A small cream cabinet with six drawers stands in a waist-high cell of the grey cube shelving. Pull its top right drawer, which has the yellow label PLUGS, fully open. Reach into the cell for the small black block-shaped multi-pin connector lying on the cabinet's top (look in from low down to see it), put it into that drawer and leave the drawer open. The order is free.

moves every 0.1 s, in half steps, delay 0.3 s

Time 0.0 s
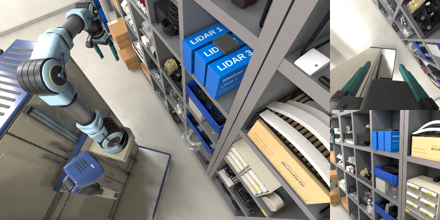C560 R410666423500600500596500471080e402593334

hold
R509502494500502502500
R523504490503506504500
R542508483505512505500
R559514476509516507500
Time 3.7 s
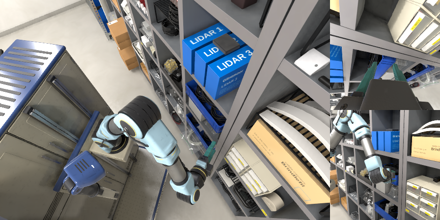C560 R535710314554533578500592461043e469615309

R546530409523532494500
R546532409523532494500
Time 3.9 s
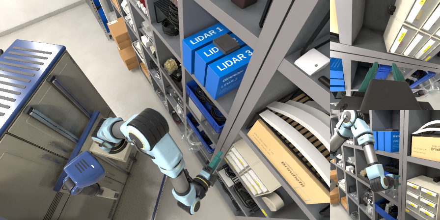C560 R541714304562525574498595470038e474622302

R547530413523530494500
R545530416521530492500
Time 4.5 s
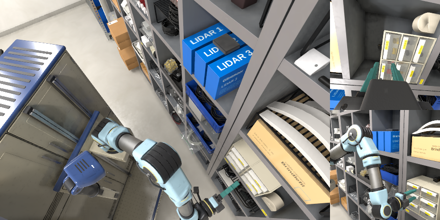C560 R556724275585504553499600495033e482642283

R529498516500502500500
hold
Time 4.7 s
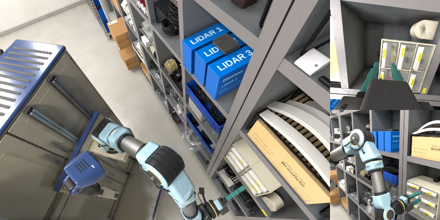C560 R563725273588500548500600500033e484647281

hold
hold
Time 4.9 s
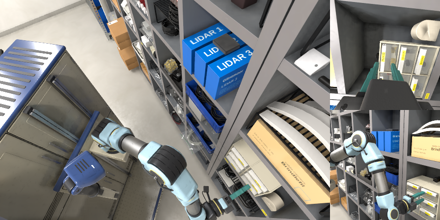C560 R568726275588500548500600500033e486649282

hold
hold
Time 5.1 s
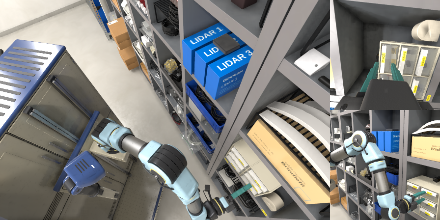C560 R568726275588500547500600500033e486648283

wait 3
R509494507
R523492515
R536492520
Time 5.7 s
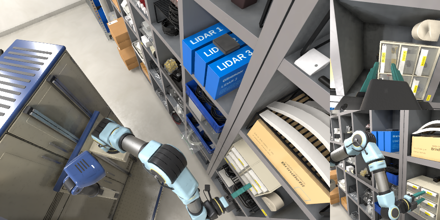C560 R568726275588500547500600500033e486648283

R540494520
R533494517
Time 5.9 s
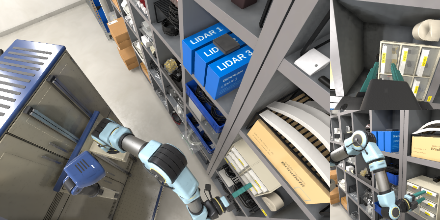C560 R570725276588500547500600500033e486648283

R522496513
R511496506
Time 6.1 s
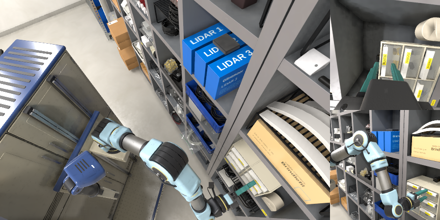C560 R574725278588500547500600500033e487648285

hold
hold
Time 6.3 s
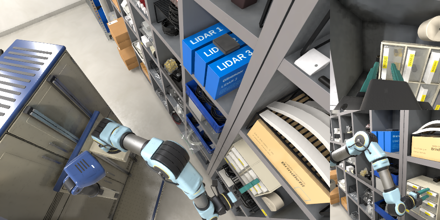C560 R577724280588500547500600500033e488649286

R498498500500500500466
hold
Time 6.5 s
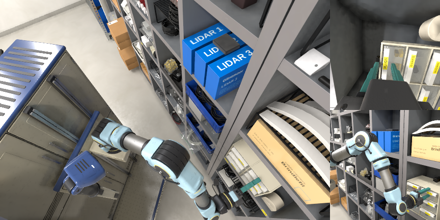C560 R578724281588500547500600500033e489649287

hold
hold
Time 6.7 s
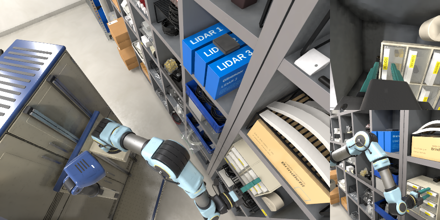C560 R578724281588500547500600500033e489649287

hold
hold
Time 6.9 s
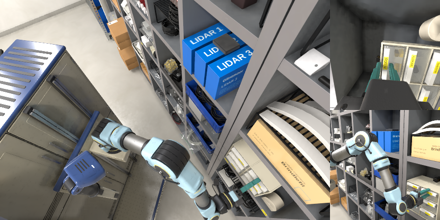C560 R578724281588500547500600500017e489649287

hold
hold
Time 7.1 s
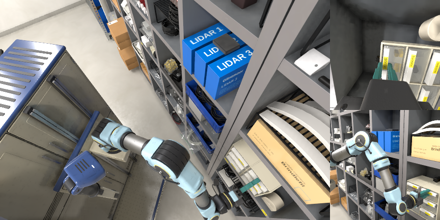C560 R578724281588500547500600500013e489649287

hold
hold
R500496500
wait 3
R491496495
R480494489
R467494481
R455494475
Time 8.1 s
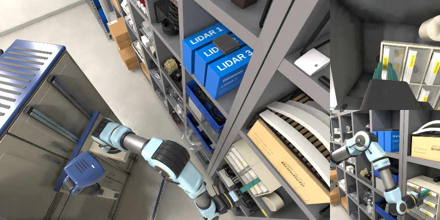C560 R578724281588500547500600500013e489649287

R444496469
R438496466
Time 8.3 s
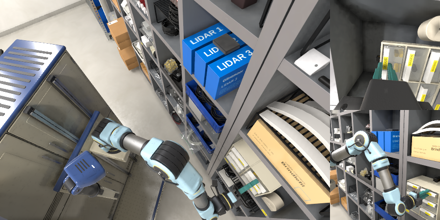C560 R576724279588500547500600500013e488648286

R436498466
R438498468e485496480
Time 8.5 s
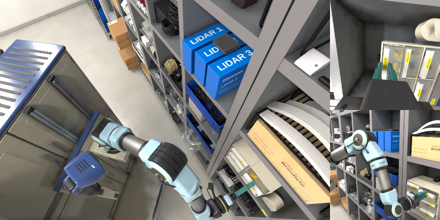C560 R571724276588501548499600500013e486647285

R444498471
R454498477
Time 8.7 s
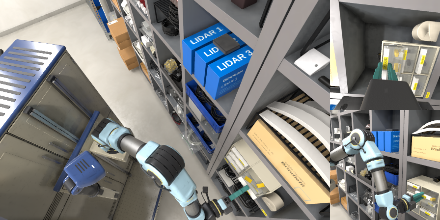C560 R564724273588500548500600500013e484647282

R467498483500500500500
R478498489
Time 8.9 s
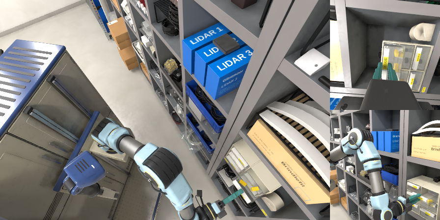C560 R557724269588500548500600500013e482646280

R489498494
hold
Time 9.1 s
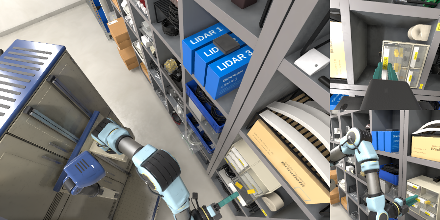C560 R553724267588500548500600500013e481646278

hold
hold
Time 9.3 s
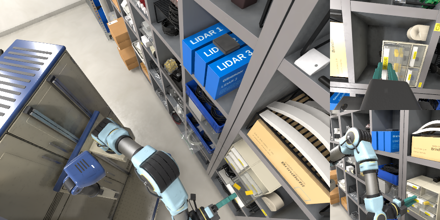C560 R551724266588500548500600500013e480646277

R498496500500500500520
hold
hold
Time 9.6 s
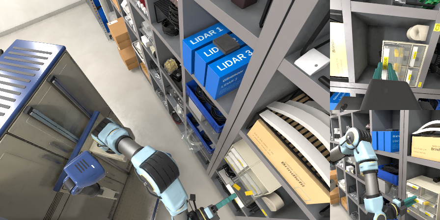C560 R551724266588500548500600500013e480646277

R498500500
hold
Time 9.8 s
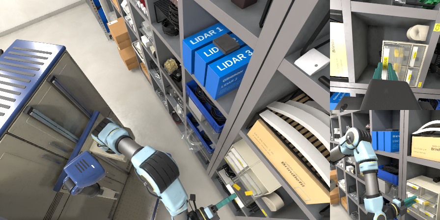C560 R551724266588500548500600500016e480646277

hold
R491498497
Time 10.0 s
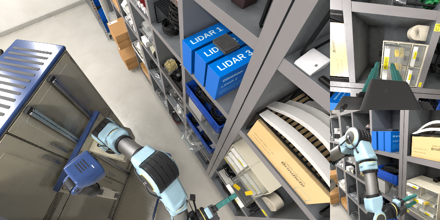C560 R551724266588500548500600500033e480645277

R478498489
R469484485496500499500
R467460485487498496500
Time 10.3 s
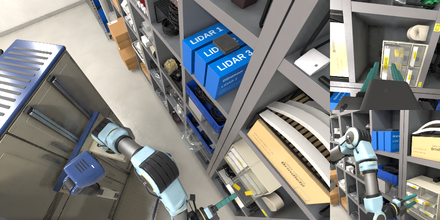C560 R551724266588500548500600500033e480645277

R480444491478494491500
R503444504472492488500
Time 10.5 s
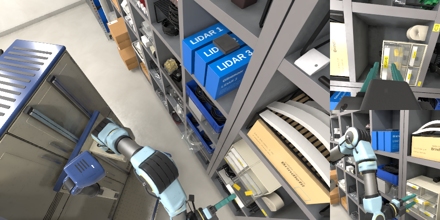C560 R549724265588500548500600500033e479645276

R523456516466492487504
R531468525464492488500
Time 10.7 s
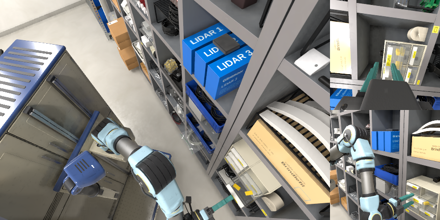C560 R546720263588501548501600496033e477642276

R533478529464490488504
R535486529466490487500
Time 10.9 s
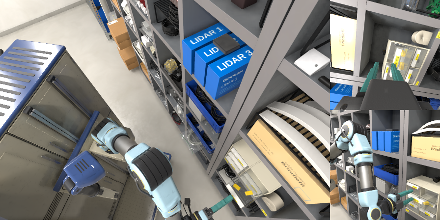C560 R546714263586502550506599486033e475638278

R537490528466492487503e516494534
R537492530466492487500e516492536
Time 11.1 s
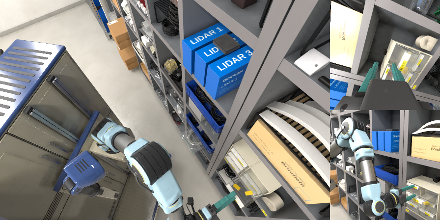C560 R549711266585506552511596473037e475635282

R535492531463492486504e514492534
R535494531463492486500
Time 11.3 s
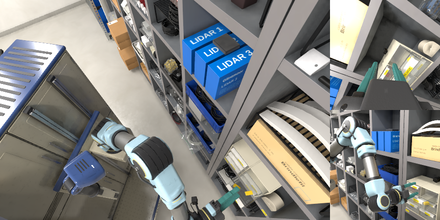C560 R553709269583509555516591461041e477634285

R535494531466492487504
R535494531466492487500
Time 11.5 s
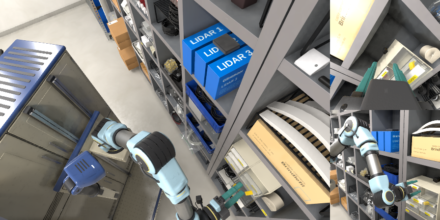C560 R557709272582512556522584450044e478633289

R535494529464492488503
R535494529464492488500
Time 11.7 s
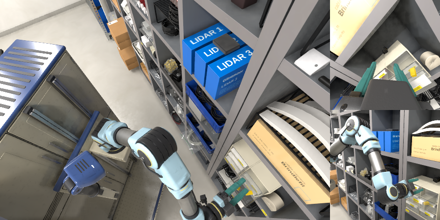C560 R561708275581516557528575440048e480632292

R535494527466492487504
R535494529466492487500
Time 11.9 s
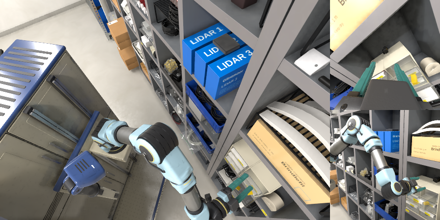C560 R565708278580519557533565432052e481631296

R535494531464492488503
R535496531464492488500
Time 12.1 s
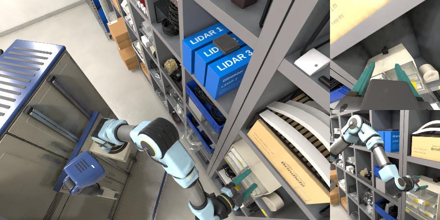C560 R569707281579523557538554425055e481630299

R537500530466492487500
R542502532466492487500
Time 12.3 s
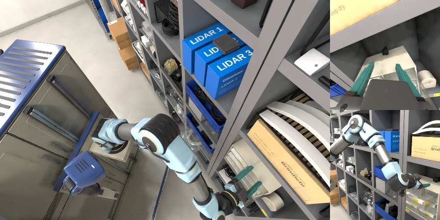C560 R573707284578527556543542420059e482630302

R547506537467494487500
R555512542472494488500
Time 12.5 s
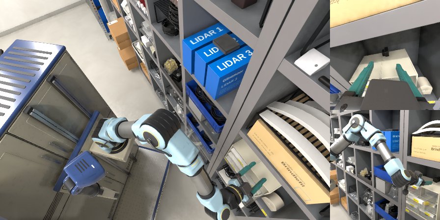C560 R577707288578531554547528417062e483629306

R555516538481496493506
R543514529
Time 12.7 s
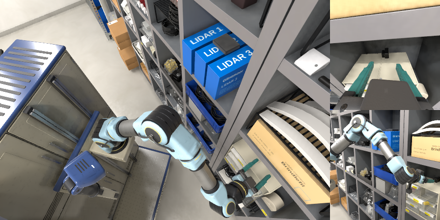C560 R581707291578534553551515415062e484629309

R525506516
R509502507500502500497
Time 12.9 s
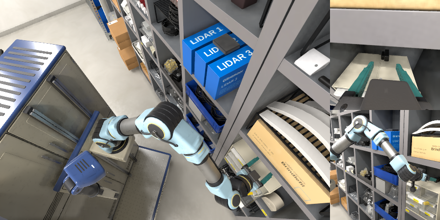C560 R587708295578536551553504416062e486630313

hold
hold
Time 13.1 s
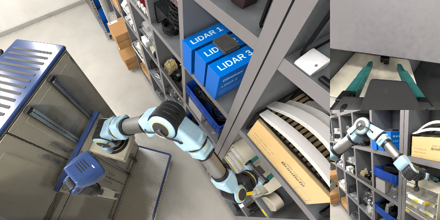C560 R592710299578537550554500416068e488633315

hold
hold
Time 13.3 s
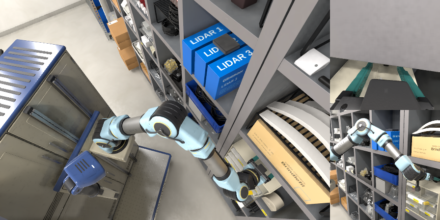C560 R594711299578537550554500416066e489633315

hold
R498498500
R500498502
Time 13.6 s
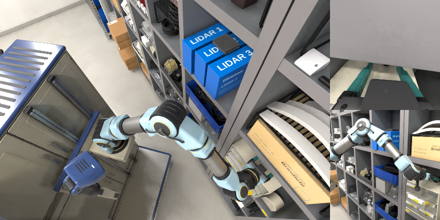C560 R594711299578537550553500415065e489633315

R507502507
R516508512
R530514519500498500500e520524511
R539516526
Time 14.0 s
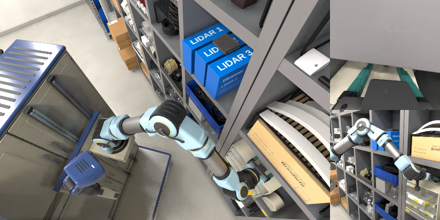C560 R594711300578537550553500415065e489633315

R541514530
R538508524
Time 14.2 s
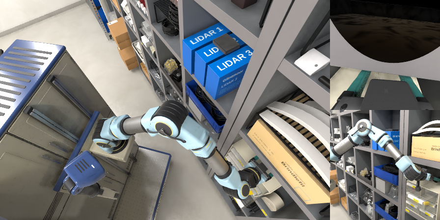C560 R596712301578538550554500416065e490634316

R530506519
R518502513
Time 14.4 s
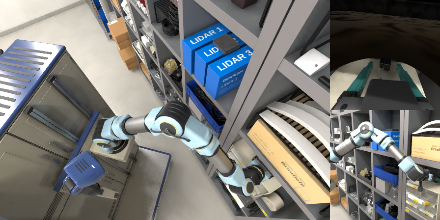C560 R601714304578538550554500416065e493638317

R507498507
hold
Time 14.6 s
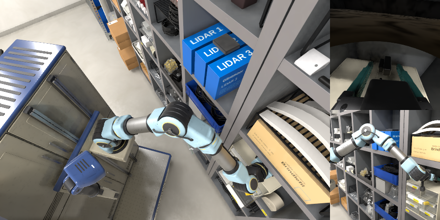C560 R605715307578538550554500416065e494640318

hold
R498498500500500500460
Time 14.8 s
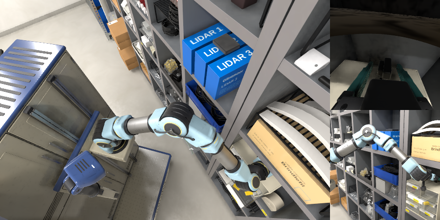C560 R607715308578538550554500416065e495641318

R498498500500500500460
R500498500500500498460
R500498500500500498460
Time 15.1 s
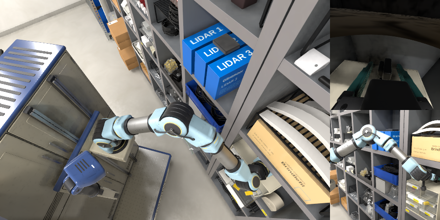C560 R607715308578537550554500416065e495641319

R498498500500500500460
R498498500500500500464
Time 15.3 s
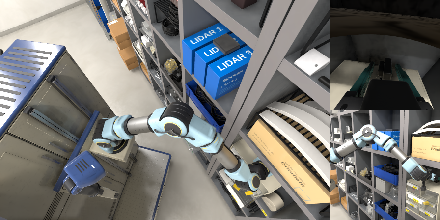C560 R607715308578538550554500416054e495641319

hold
hold
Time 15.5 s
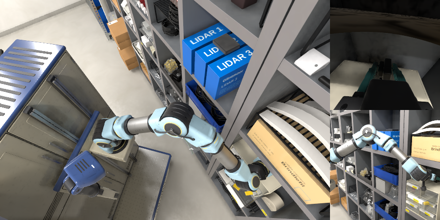C560 R607715308578537550554500416036e495642319

R498494498
R493488497
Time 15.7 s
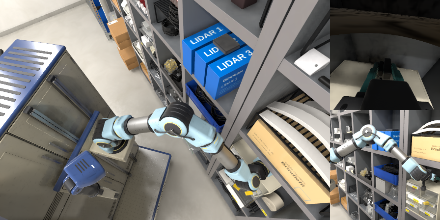C560 R607715308578537550554500416034e495641319

R493486495
hold
hold
